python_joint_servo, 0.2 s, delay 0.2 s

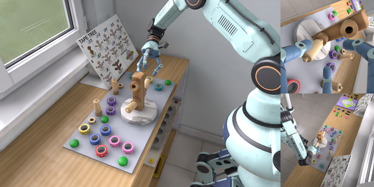R joints 31 50 78 45 95 -85, 450 -99 170, -14 86 -49, 86 35 37, 62, tips 0 -39 147, 34 20 146, -34 20 146. Torso joints 255. Base. Camera 147 674 708, 31 -71 -63, -92 -40 -1
arm.servo_j([0.545, 0.879, 1.360, 0.782, 1.652, -1.485])
arm.gripper.move(0.062)
arm.move_thumb(0.000, -0.039, 0.147)
arm.move_index(0.034, 0.020, 0.146)
arm.move_middle(-0.034, 0.020, 0.146)
torso.move(0.255)
base.move(0.000, 0.000, 0.000)

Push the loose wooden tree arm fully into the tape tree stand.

arm.servo_j([0.639, 1.059, 1.290, 0.910, 1.733, -1.549])
arm.gripper.move(0.063)
arm.move_index(0.035, 0.020, 0.146)
